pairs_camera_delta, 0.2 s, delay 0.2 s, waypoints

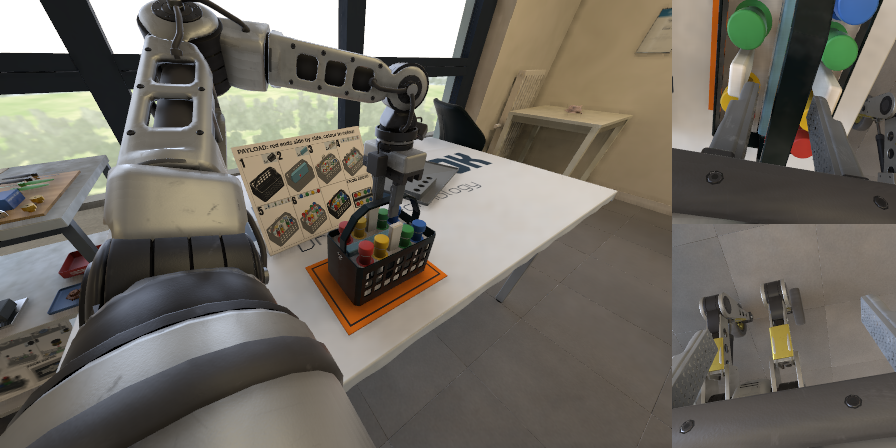R 369 171 12, 0 81 59, 53 50 -69, 110. L 101 -38 462, 0 81 58, 51 50 -70, 38. Base. Head 58 36. Camera 1192, 0 -81 -59

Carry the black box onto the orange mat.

R: position x=+0 y=+0 z=+0 | L: position x=+3 y=-51 z=-35 rotation rx=+0.0 ry=+0.0 rz=+0.0 grip=+48 | base forward=+0 left=+0 turn_left=+0.0 | head pan=-0.1 tilt=+0.0
